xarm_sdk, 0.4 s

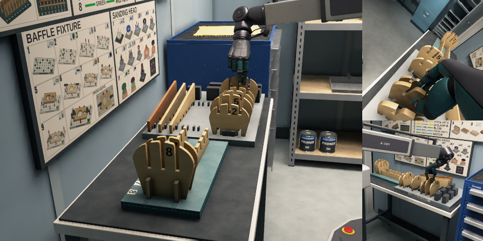R 623 -192 147, 0 0 -100, 10 99 0, 21, tips 15 29 122, 24 66 123, 6 65 123, -9 31 78, -18 32 70. Base. Camera 625 1204 518, 16 -92 -36, -99 -15 -4
arm.set_servo_cartesian([623.0, -192.3, 147.2, -179.8, 0.2, 174.0])
arm.set_gripper_position(191)
arm.move_thumb(15.2, 29.4, 121.9)
arm.move_index(23.6, 65.6, 123.2)
arm.move_middle(6.3, 65.0, 122.9)
arm.move_ring(-8.9, 31.3, 78.3)
arm.move_little(-17.9, 32.0, 69.8)
base.move(0.0, 0.0, 0.0)

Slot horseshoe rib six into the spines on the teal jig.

arm.set_servo_cartesian([623.0, -192.2, 146.9, -179.8, 0.3, 174.1])
arm.set_gripper_position(94)
arm.move_thumb(15.3, 34.8, 121.9)
arm.move_index(23.6, 60.1, 122.2)
arm.move_middle(6.3, 59.6, 122.9)
arm.move_ring(-8.9, 31.1, 77.7)
arm.move_little(-17.6, 32.6, 69.5)
base.move(-0.3, 0.0, 0.0)
